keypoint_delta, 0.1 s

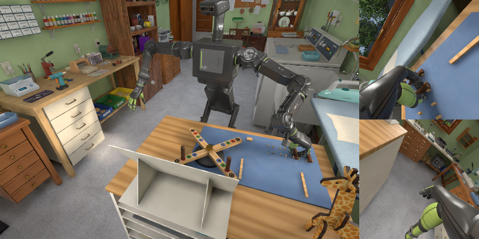R -314 640 1145, 0 100 0, -54 0 -84, 96, tips 15 -12 123, 21 106 124, 4 106 125, -13 107 122, -28 104 102. L 548 638 631, 14 97 19, -94 7 35, 16, tips 15 -30 125, 24 -61 126, 7 -60 126, -10 -40 66, -21 -39 59. Base. Camera 1503, -2 56 83, 100 3 0

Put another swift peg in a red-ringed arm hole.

R500500500t500500500 L500500500514499495485501506t500499499i500503500m500502500r500500499l500500500 B500500500
